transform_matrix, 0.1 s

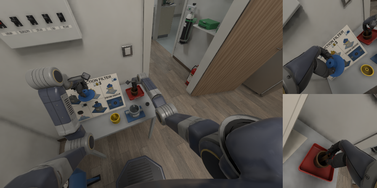R 710 -112 94, 2 6 -100, 99 14 3, 6, tips 14 36 125, 25 62 127, 6 53 125, -10 43 56, -22 42 51. L 523 200 331, 0 0 -100, -100 0 0, 26, tips 15 -25 124, 24 -66 126, 6 -66 125, -10 -43 56, -22 -42 51. Base. Camera 108 -19 750, 61 -16 -78, -25 -97 0
right matrix: -0.140 0.990 0.018 0.710 0.989 0.138 0.058 -0.112 0.055 0.026 -0.998 0.094; gripper: 0.006; thumb: 0.014 0.036 0.125; index: 0.025 0.062 0.127; middle: 0.006 0.053 0.125; ring: -0.010 0.043 0.056; little: -0.022 0.042 0.051
left matrix: 0.000 -1.000 -0.002 0.523 -1.000 0.000 0.000 0.200 0.000 0.002 -1.000 0.331; gripper: 0.026; thumb: 0.015 -0.025 0.124; index: 0.024 -0.066 0.126; middle: 0.006 -0.066 0.125; ring: -0.010 -0.043 0.056; little: -0.022 -0.042 0.051
base: 0.000 0.000 0.000

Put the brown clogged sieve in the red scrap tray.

right matrix: -0.139 0.990 0.017 0.710 0.989 0.138 0.057 -0.112 0.055 0.024 -0.998 0.094; gripper: 0.015; thumb: 0.015 0.031 0.124; index: 0.024 0.067 0.126; middle: 0.006 0.060 0.125; ring: -0.010 0.043 0.057; little: -0.021 0.041 0.052
left matrix: 0.000 -1.000 -0.002 0.523 -1.000 0.000 0.000 0.200 0.000 0.002 -1.000 0.332; gripper: 0.011; thumb: 0.018 -0.040 0.120; index: 0.023 -0.057 0.123; middle: 0.006 -0.060 0.123; little: -0.022 -0.042 0.050
